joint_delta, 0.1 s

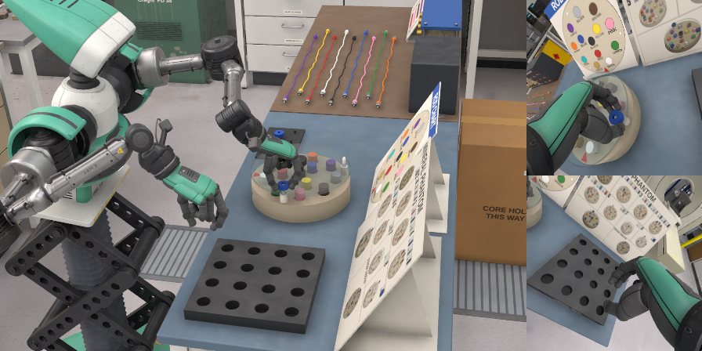R joints 103 92 -70 126 84 -80 33, 433 -344 180, 0 0 -100, 100 1 0, 31, tips 15 24 124, 23 70 125, 6 70 125, -10 40 66, -22 39 59. L joints 109 7 -94 84 65 -98 104, 542 -52 96, 0 0 -100, -88 -48 0, 23, tips 16 -27 124, 24 -65 125, 6 -66 126, -10 -40 66, -21 -39 60. Torso joints 231. Base. Camera 848 -1540 1039, -20 83 -52, 98 20 -5

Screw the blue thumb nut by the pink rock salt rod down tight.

R500501500499501501498499t500500500i500500500m500500500r500500500l500500500 L495605507603484674254496t499497500i499501500m500503499r500500499l500500500 B500500500
